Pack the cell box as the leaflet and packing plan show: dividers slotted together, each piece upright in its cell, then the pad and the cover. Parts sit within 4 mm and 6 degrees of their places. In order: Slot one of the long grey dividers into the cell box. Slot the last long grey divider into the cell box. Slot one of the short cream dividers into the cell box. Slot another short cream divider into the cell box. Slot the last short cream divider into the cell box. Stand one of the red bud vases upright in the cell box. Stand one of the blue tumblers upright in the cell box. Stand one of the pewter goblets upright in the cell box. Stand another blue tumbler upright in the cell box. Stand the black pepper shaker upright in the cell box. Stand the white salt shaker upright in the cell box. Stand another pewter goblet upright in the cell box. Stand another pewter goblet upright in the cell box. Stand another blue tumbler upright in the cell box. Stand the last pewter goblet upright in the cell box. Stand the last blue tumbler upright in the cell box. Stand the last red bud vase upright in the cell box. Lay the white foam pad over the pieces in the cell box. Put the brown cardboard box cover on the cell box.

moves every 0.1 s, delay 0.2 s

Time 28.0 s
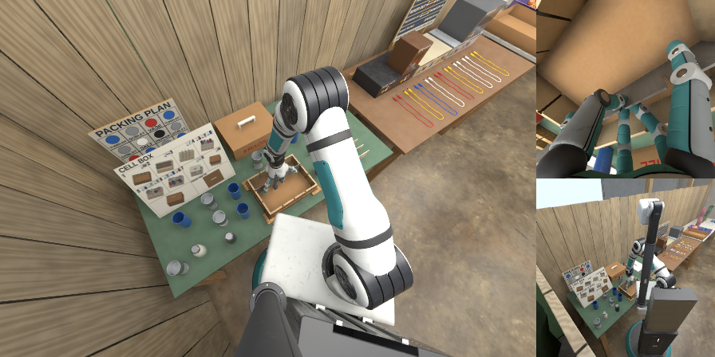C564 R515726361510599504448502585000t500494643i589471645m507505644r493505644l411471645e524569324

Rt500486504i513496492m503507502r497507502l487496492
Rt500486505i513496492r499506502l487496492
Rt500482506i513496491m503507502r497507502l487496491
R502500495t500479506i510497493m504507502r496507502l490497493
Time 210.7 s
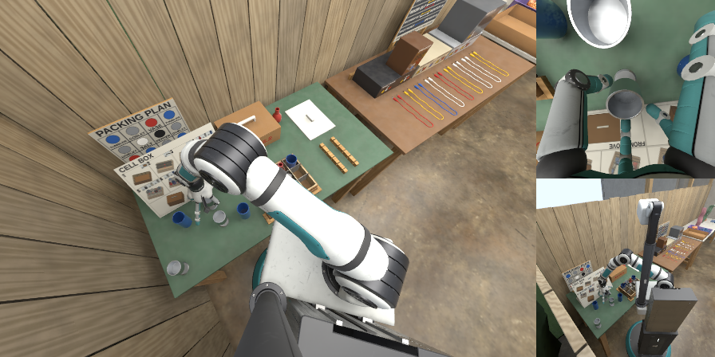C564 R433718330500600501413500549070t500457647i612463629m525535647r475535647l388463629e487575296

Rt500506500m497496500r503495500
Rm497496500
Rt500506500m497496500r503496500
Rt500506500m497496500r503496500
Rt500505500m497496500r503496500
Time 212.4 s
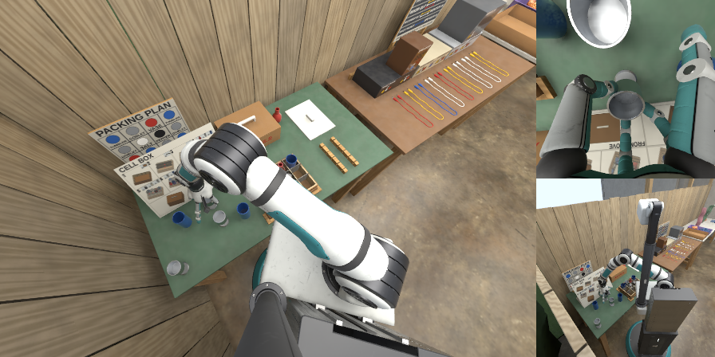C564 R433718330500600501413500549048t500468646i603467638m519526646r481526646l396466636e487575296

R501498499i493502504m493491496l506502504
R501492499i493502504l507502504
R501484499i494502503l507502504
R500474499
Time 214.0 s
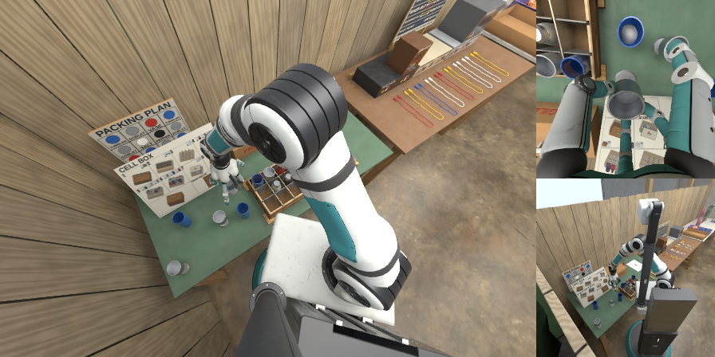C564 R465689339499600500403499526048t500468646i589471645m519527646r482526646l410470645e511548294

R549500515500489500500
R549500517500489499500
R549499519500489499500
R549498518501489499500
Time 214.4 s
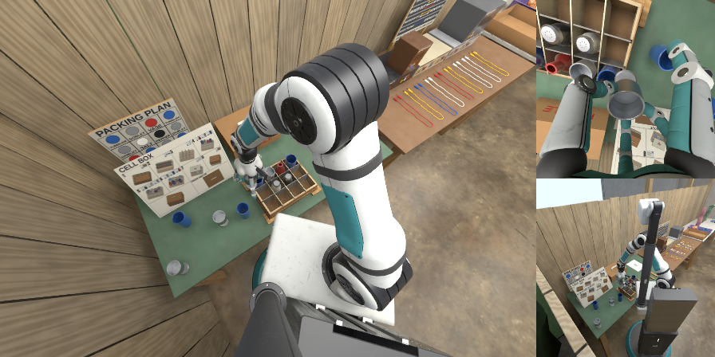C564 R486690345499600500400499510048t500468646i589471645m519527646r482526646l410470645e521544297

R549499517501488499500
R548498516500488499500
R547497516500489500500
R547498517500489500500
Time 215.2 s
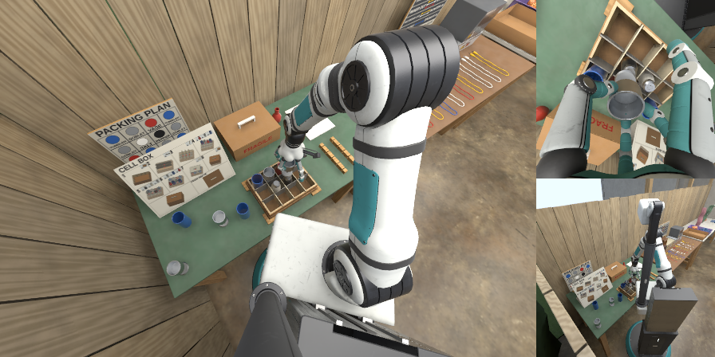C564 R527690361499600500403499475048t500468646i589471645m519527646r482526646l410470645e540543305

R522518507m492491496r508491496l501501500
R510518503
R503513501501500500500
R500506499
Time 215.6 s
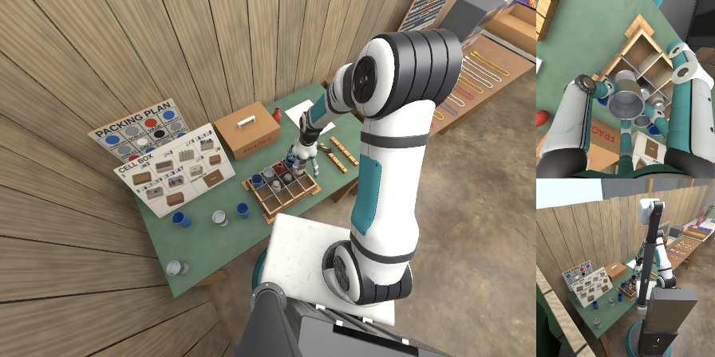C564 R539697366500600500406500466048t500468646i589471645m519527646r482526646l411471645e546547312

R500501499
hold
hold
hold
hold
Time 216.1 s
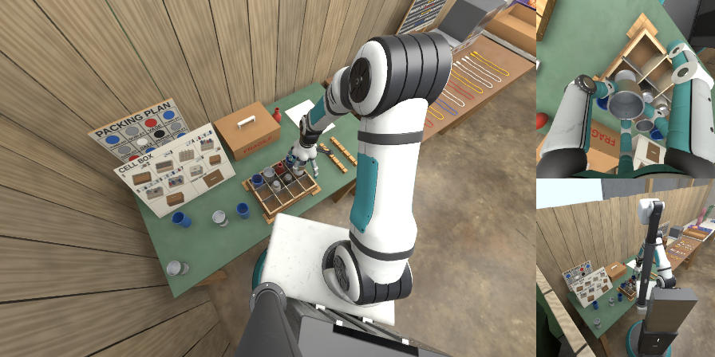C564 R539699366500600500406500466049t500468646i589471645m519527646r482526646l411471645e546549313

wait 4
R502499499
R502500499
R502502499
R502503499
R502503499
R501503499
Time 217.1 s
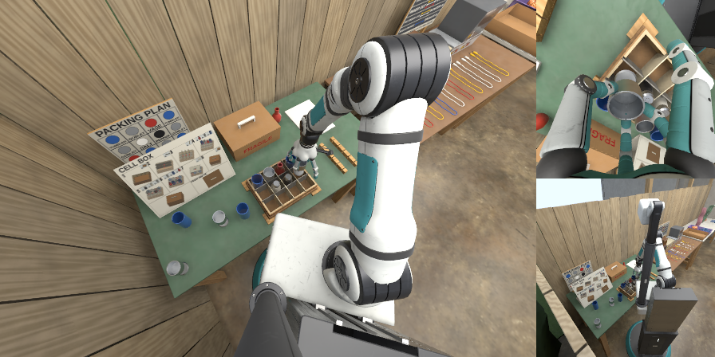C564 R539699366500600500406500466049t500468646i589471645m519527646r482526646l411471645e547549314

R501504499
R501505500
R501505500
R501504500
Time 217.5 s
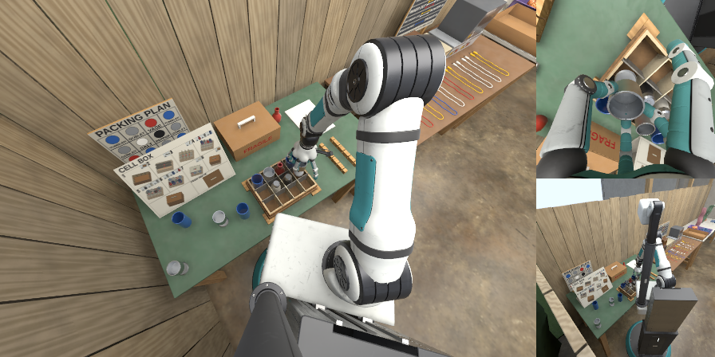C564 R540701366500600500406500466049t500468646i589471645m519527646r482526646l411471645e547550315

R501503500
R501504500
R501504499
R501504498
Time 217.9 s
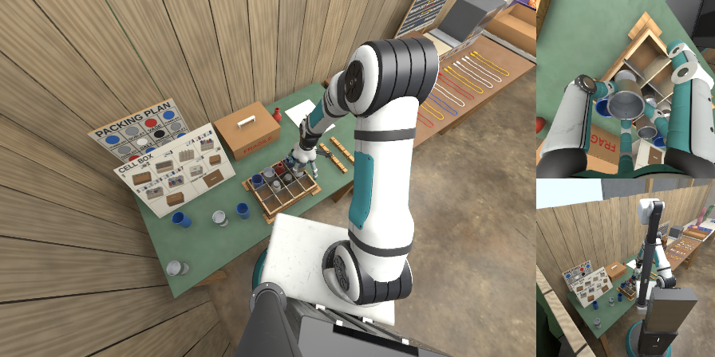C564 R540704367500600500406500466049t500468646i589471645m519527646r482526646l411471645e546552317

R500504498
R500504499
R501504499
R501504499
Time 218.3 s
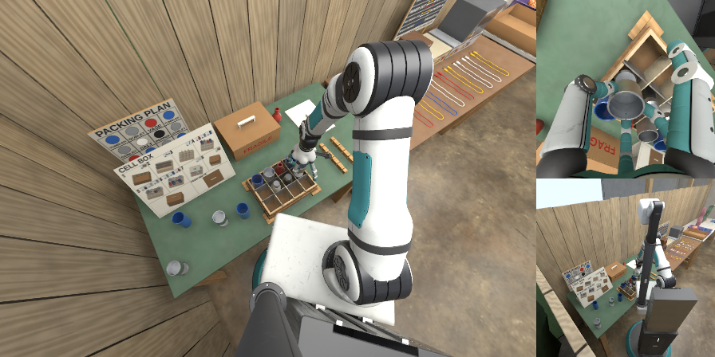C564 R540706367500600500406500466049t500468646i589471645m519527646r482526646l411471645e546554318

R501504498
R501504498
R501504498
R500504499
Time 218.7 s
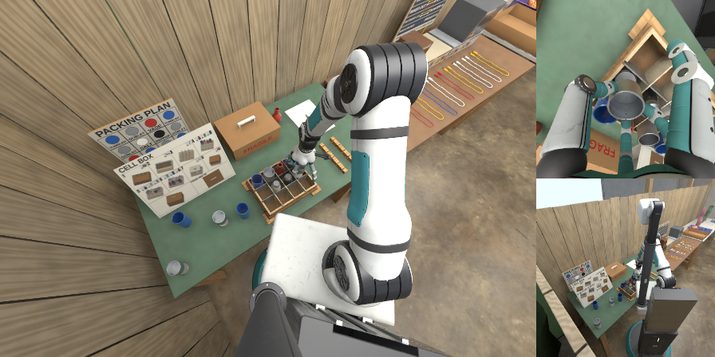C564 R540709367500600500406500466049t500468646i589471645m519527646r482526646l411471645e546555320

R500504499
R501504499
R501503499
R501503499
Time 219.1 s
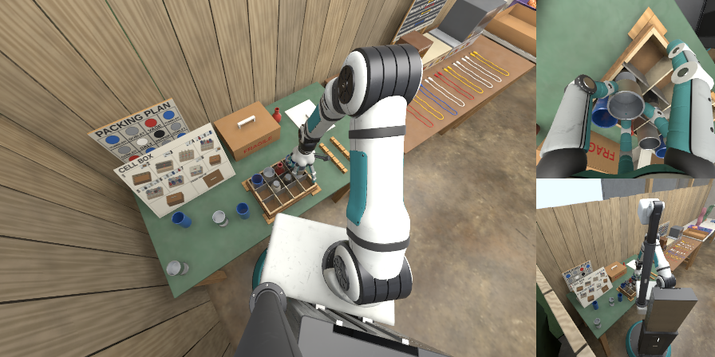C564 R540711367500600500406500466049t500468646i589471645m519527646r482526646l411471645e546557321

R501503499
R501504499
R500504499
R500504499
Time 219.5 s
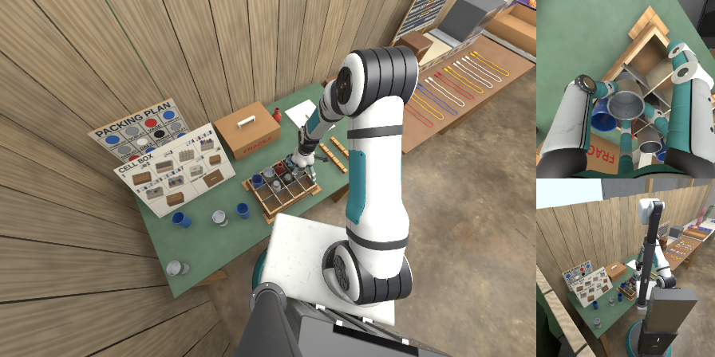C564 R540714367500600500406500466049t500468646i589471645m519527646r482526646l411471645e546559323

R501504499
R502504498
R501503499
R500501499
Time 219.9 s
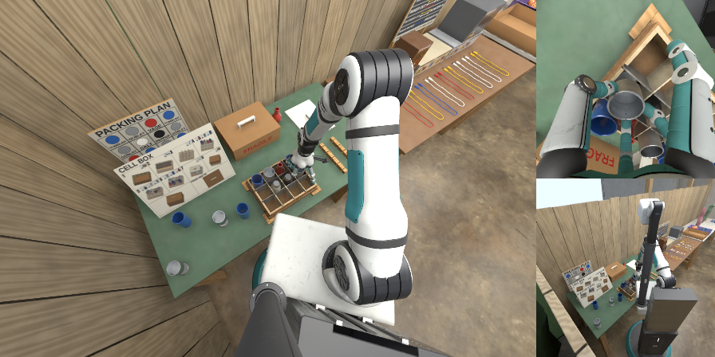C564 R540716367500600500406500466049t500468646i589471645m519527646r482526646l411471645e546560324

R500500499
R501500498
R501501498
R501499499
hold
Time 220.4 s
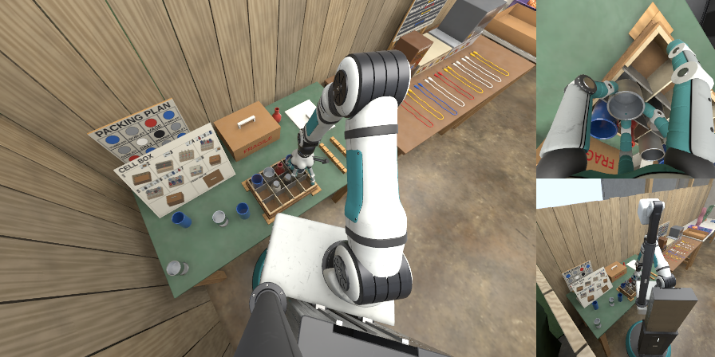C564 R540717367500600500406500466048t500468646i589471645m519527646r482526646l411471645e546561324

hold
hold
Rm491491496r507490496
hold
hold
hold
R500499499
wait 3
Rt500506498m496495498r504495498
Rt500499500m500499500r500499500
Rm500501500r500501500
Rm500501500r500501500
Rt500500499m500501500r499501500
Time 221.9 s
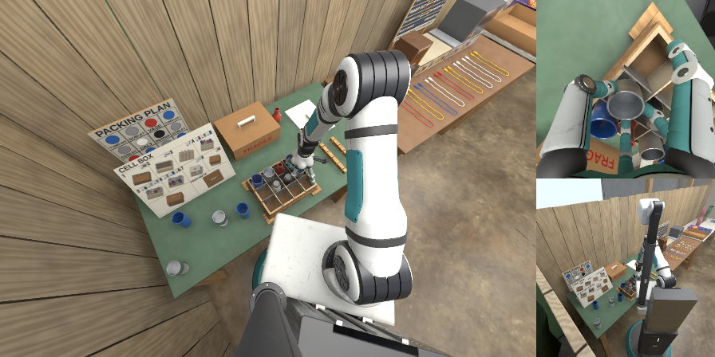C564 R540717367500600500406500466050t500467647i589471645m519527647r481526647l411471645e545561324

Rt500499500i502500499m501501500r499501500l498499499
Rt500495500i503499499m503504500r497504500l497499499
Rt500494500i513496493m503504500l487496493
Rt500496500i516495491m503502500l484495490
Ri515495490l485495490
Ri511496491l489496491
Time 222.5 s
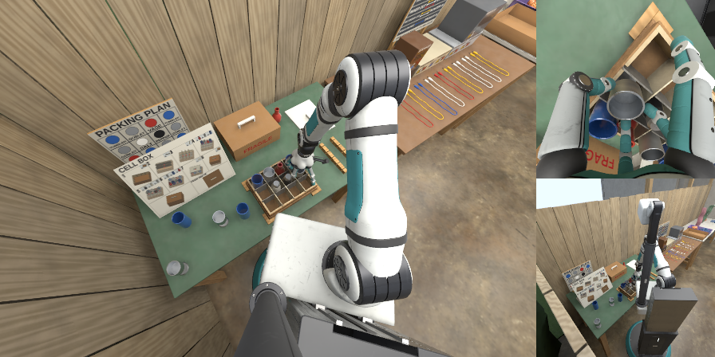C564 R540717367500600500406500466061t500461646i596469641m521532647r478531647l404469642e545561324

Ri505498496l492497493
hold
hold
R501491499i504499496l498499499
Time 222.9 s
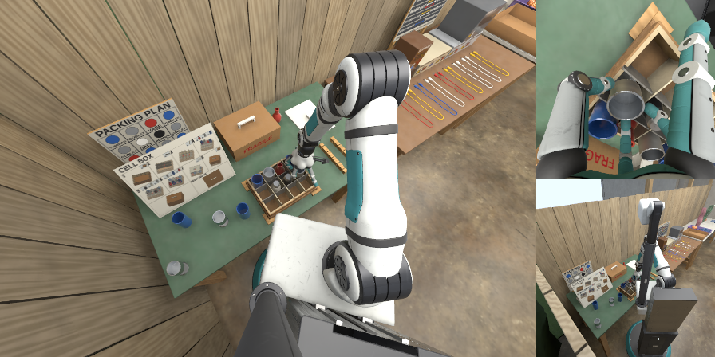C564 R540717367500600500406500466062t500461646i608465634m523531647r477531647l390464631e545561324

R500482498t500499500m501501500r499501500
R498473497t500496500m503503500r497503500
R495470496500501500500
R490476494500506500500
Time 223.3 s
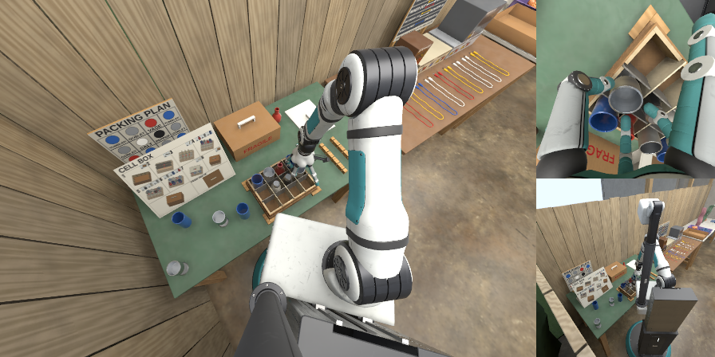C564 R539712367500600500406500466063t500460646i611464630m523532647r477532647l387463629e546559322

R483486490500512500500
R476493487500515500500
R471497484499517500500
R471499483500518500500
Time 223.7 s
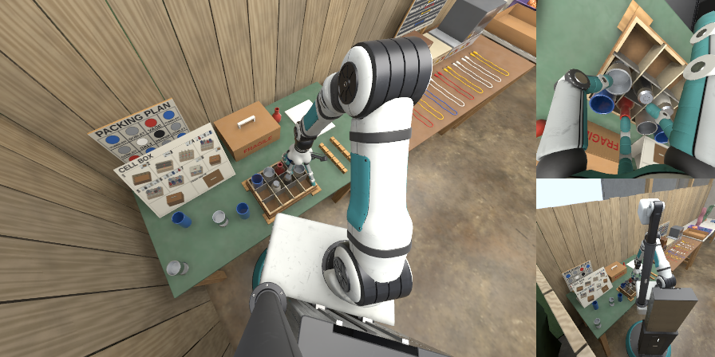C564 R534704364500600501403500477070t500457646i612464629m526534647r475534647l387463629e543552316

R472499483500518501500
R472498484500518501500
R472498485500518501500
R472499484500517500500
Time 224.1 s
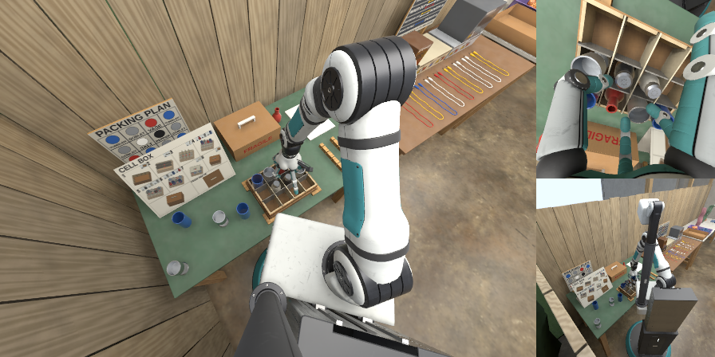C564 R521703357500600501400500504070t500457646i612464629m526534647r475534647l387463629e536550313

R472499482500517500500
R472499483500518501500
R473500484500518501500
R472500484500518501500
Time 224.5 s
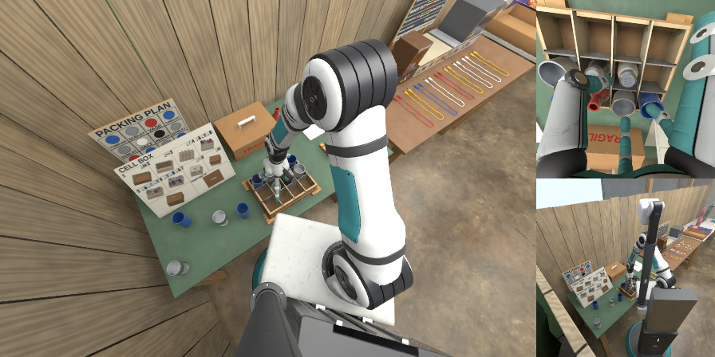C564 R509703351501600501405500530070t500457646i612464629m526534647r475534647l387463629e529549309

R470499484500517500500
R470498483499517500500
R472499482499518501500
R473500480500518501500
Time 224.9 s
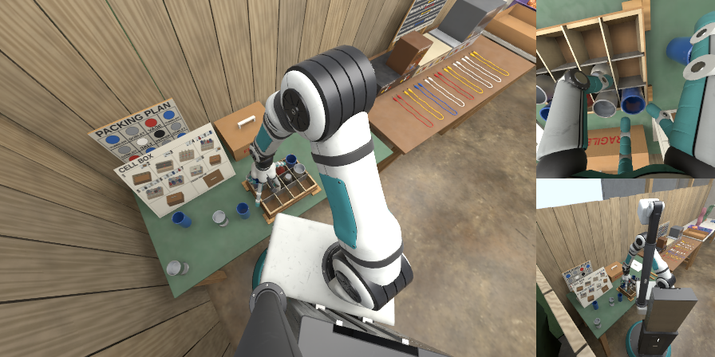C564 R496703344501600501416500554070t500457646i612464629m526534647r475534647l387463629e522549305

R473500479500518501500
R474500478500518500500
R474499478500518500500
R473498478500517501500
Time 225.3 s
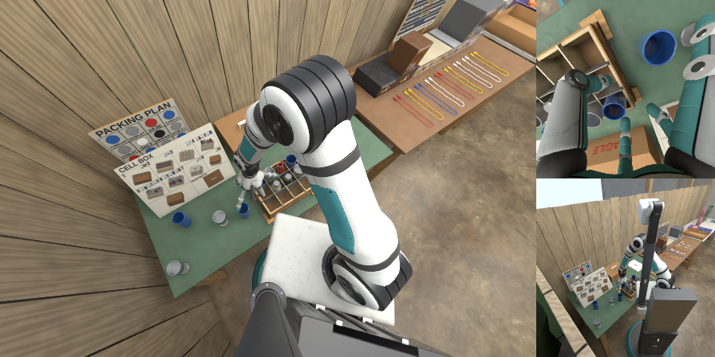C564 R484703336500600500434500575070t500457646i612464629m526534647r475534647l387463629e515550301

R473498479500517501500
R474498479500518501500
R474498478500518500500
R474499478499517500500
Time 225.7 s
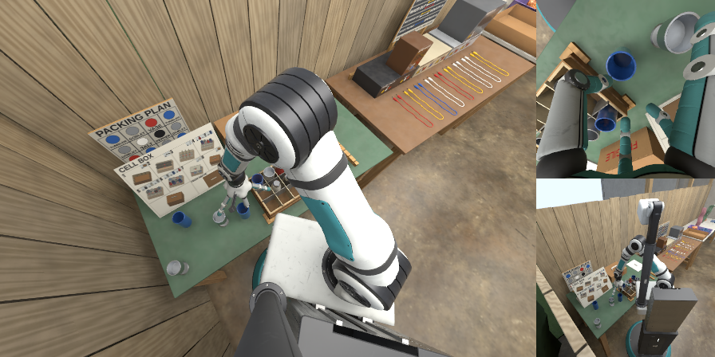C564 R472703327500600501456500590070t500457646i612464629m526534647r475534647l387463629e509550296

R474500478499517501500
R474501478500518501500
R475501478500518501500
R479501481500517500500
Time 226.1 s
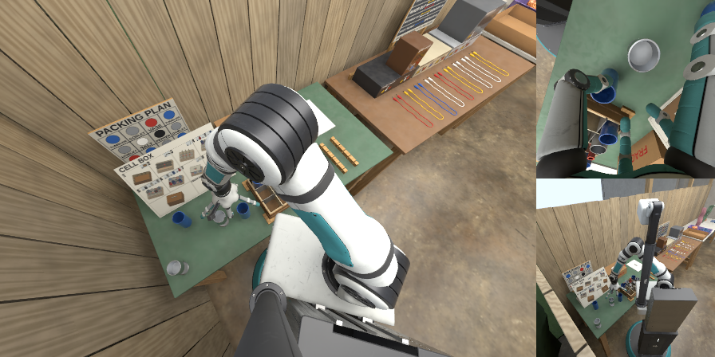C564 R461703318500600500481500598070t500457646i612464629m526534647r475534647l387463629e503551290

R484502485500516500500
R488508489500510501500
R491515492500504501500
R495517496
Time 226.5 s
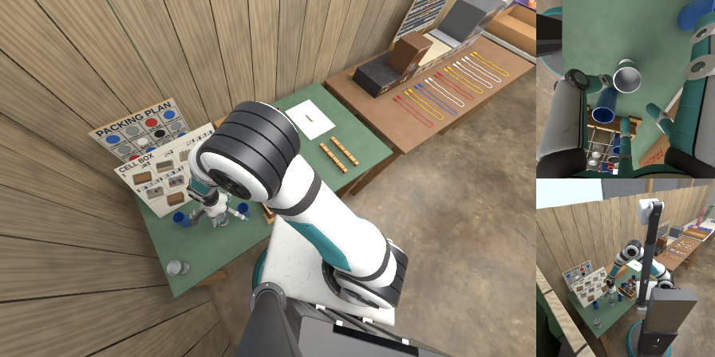C564 R452704311501600501505499600070t500457646i612464629m526534647r475534647l387463629e498553286

R498513500
R501507501
hold
hold
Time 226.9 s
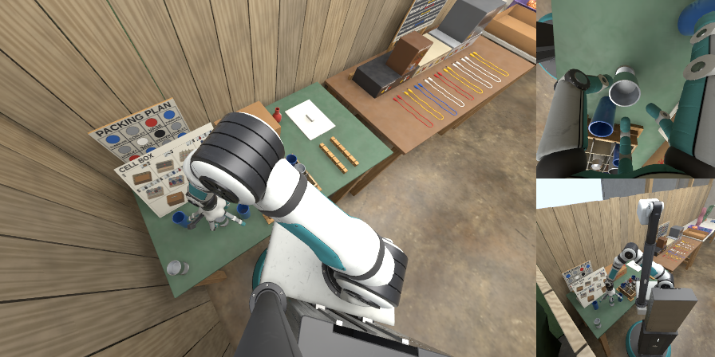C564 R450711309500600500507500600070t500457646i612464629m526534647r475534647l387463629e493558286

hold
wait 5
R500506498
R500513497
R500515497
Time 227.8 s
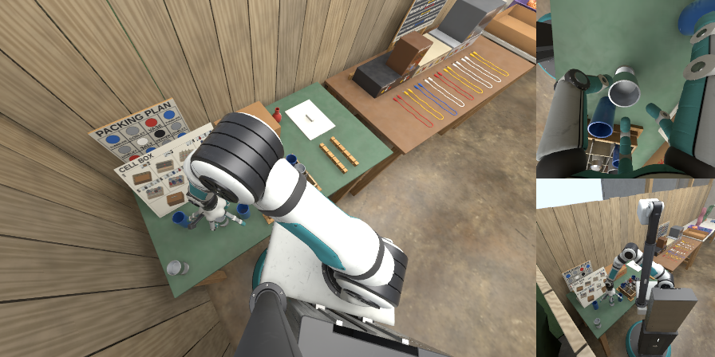C564 R450711309500600500507500600070t500457646i612464629m526534647r475534647l387463629e493559286

R500512497
R501507498
hold
hold
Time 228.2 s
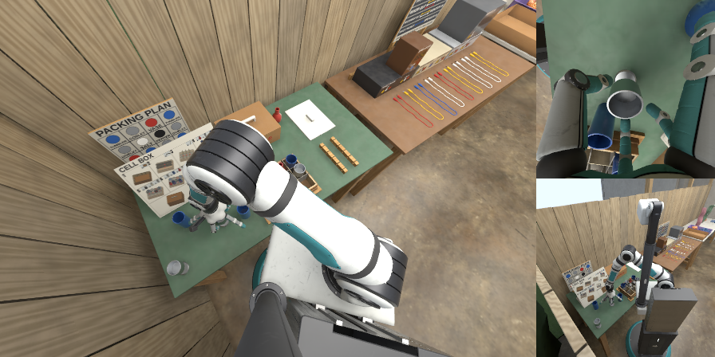C564 R449718308500600500507500600070t500457646i612464629m526534647r475534647l387463629e490563287

Rt500501500m498498500r502498500
Rt500505500m496496500r504496500
Rm496496500r504496500
Rt500505500m497496500r503495500
Rt500505500m497495500r503495500
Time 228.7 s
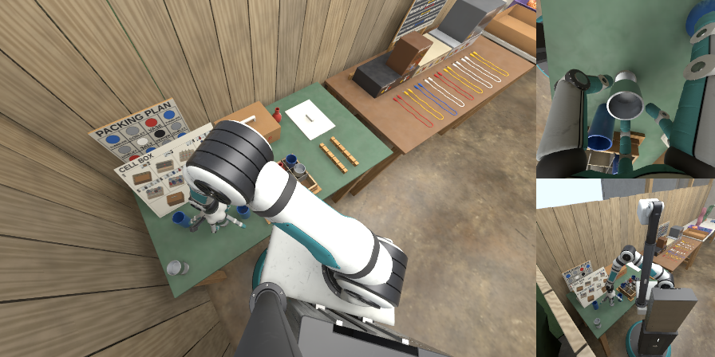C564 R449718308500600500507500600066t500458646i612464629m524533647r476533647l387463629e490563287

Rt500505500m497495500r503495500
Rt500505500m497495500r504495500
Rt500505500m496495499r501499499
Rt500502499m498498498r502497498
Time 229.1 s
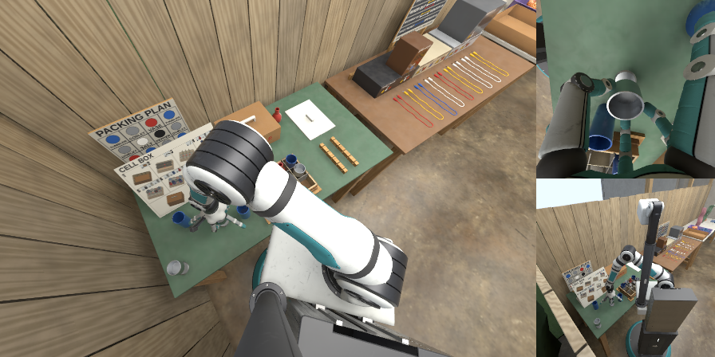C564 R449718308500600500507500600053t500465646i612464629m520528647r480528647l387463629e490563287

Rt500507497i496501503m495494497r505493497l502501502
Rt500512494i494502505m493491495r508489495l505502505
Rt500513494i494502505m492490495l506502505
Rt500513495i494502505l506502505
Ri494502505r508490495l506502505
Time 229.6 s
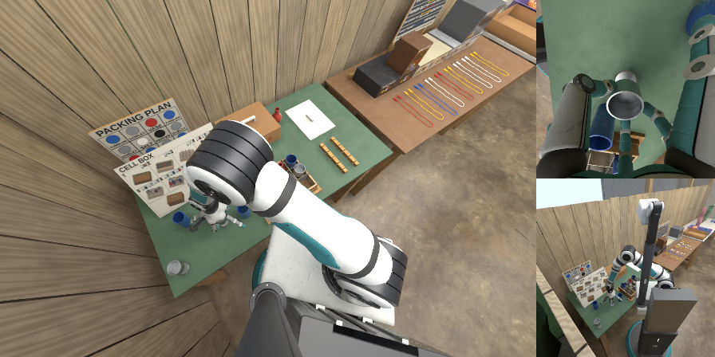C564 R449718308500600500507500600050t500467646i609465632m519526646r480526647l389464631e490563287

Ri494502504l506502505
Ri494502504l506502505
Ri494502504m492491496
Ri493502504
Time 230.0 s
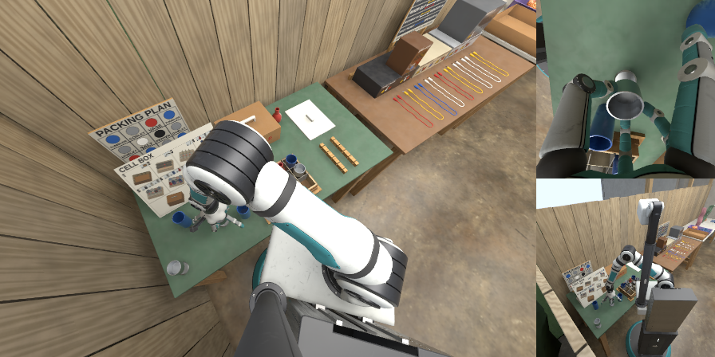C564 R449718308500600500507500600049t500467646i603467637m519526646r480526646l396466637e490564287

Ri493502504
Ri493502504
hold
Ri496501502
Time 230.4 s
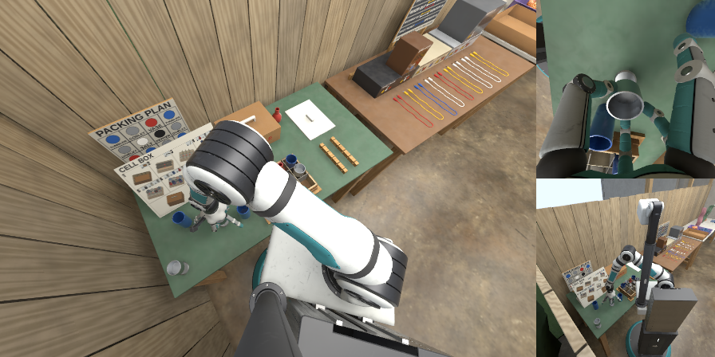C564 R449718308500600500507500600049t500467646i595469642m519526646r480526646l400467640e490564287

R501498500
R501492499
R501484499
R501475499
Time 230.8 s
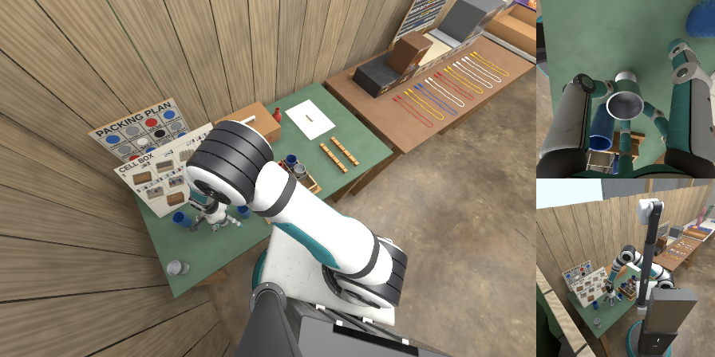C564 R449718308500600500507500600049t500467646i590471645m519526646r480526646l400467640e490563287

R501466499
R502458500
R504453500499501500500
R511458505499504500500
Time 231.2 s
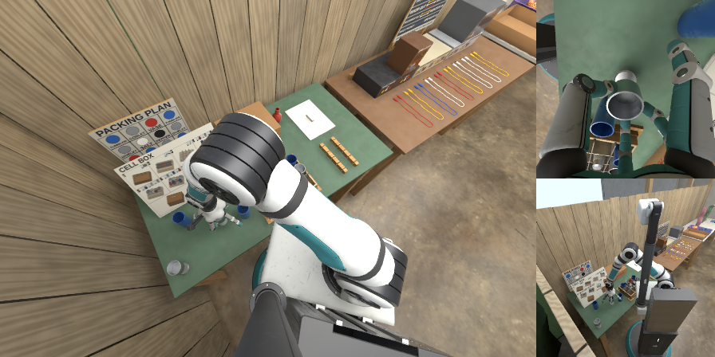C564 R449708308500600501507499600049t500467646i589471645m519526646r480526646l400467640e494556285

R520468512500507499500
R528481518500512499500
R533491522500516500500
R539498525500517500500
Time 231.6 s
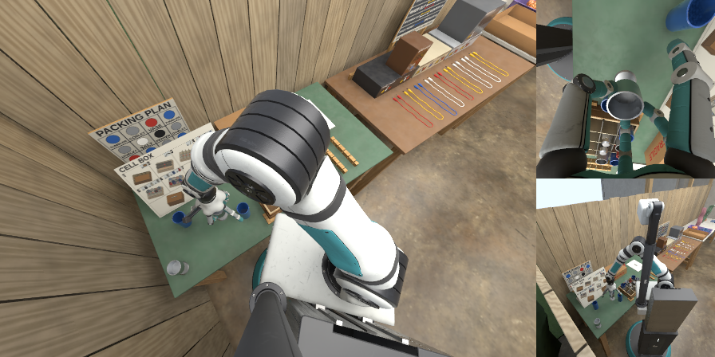C564 R454691311500600500512500599049t500467646i589471645m519526646r480526646l400467640e505545282

R543501527500517499500
R545501527500517499500
R545499526500518500500
R544498525500518500500
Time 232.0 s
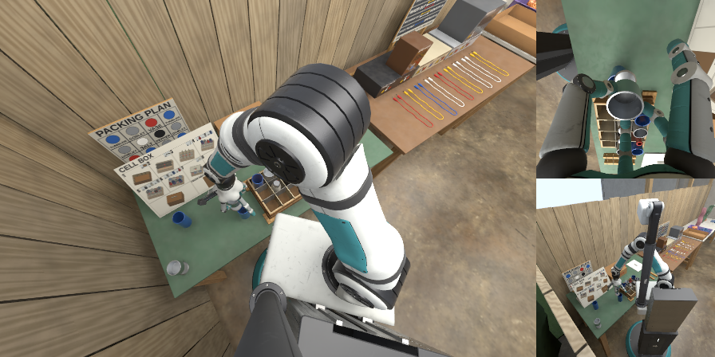C564 R470689321500600500536500593049t500467646i589471645m519526646r480526646l400467640e514542286

R542498526501517499500
R536500523501517499500
R530502518500516499500
R522510513500510500500
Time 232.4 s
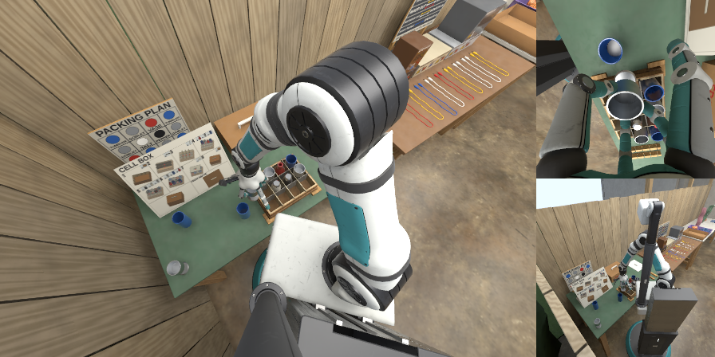C564 R488689332500600499559501581049t500467646i589471645m519526646r480526646l400467640e522540292

R515518509
R509518505
R504513501
R501506499
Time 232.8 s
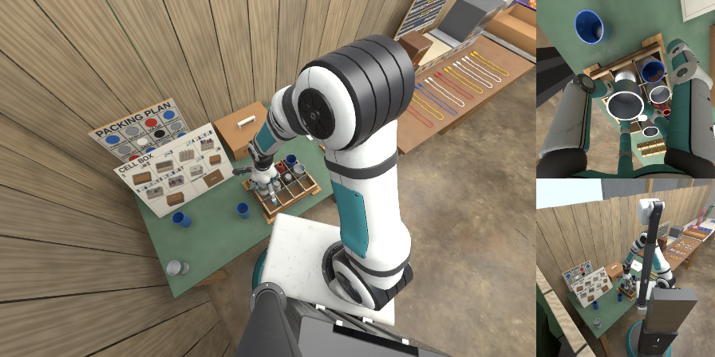C564 R498694339500600499571501570049t500467646i589471645m519526646r480526646l400467640e525542298

hold
Rm491492496
hold
hold
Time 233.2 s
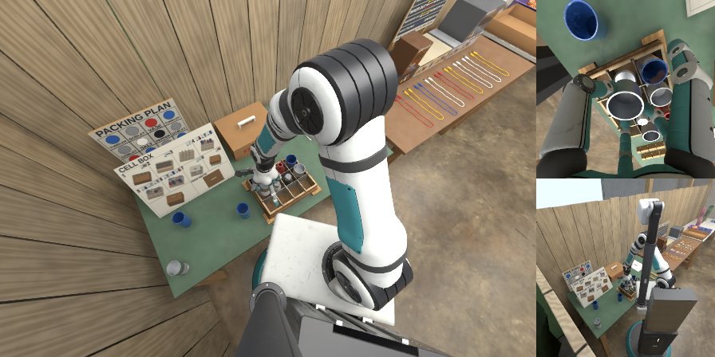C564 R499698339500600499571501570049t500467646i589471645m519526646r480526646l400467640e524545301

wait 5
R500501499
R500503499
R501504499
R501503499r509491496
